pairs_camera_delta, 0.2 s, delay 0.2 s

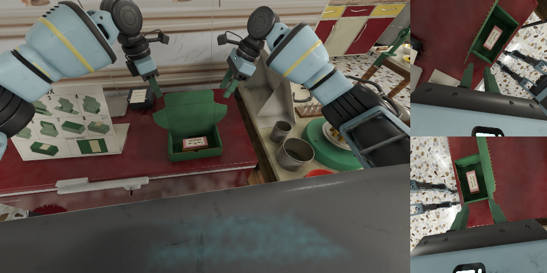R 71 -167 548, -41 63 66, -14 -76 63, 46. L -162 -153 520, 15 60 79, 46 66 -59, 24. Base. Head -8 52. Camera 609, 0 -61 -79

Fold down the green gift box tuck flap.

R: position x=+32 y=+1 z=+60 rotation rx=-1.9 ry=-5.3 rz=+4.0 grip=-8 | L: position x=+55 y=-28 z=+27 rotation rx=+2.0 ry=+11.4 rz=+7.8 | base forward=+0 left=+0 turn_left=+0.0
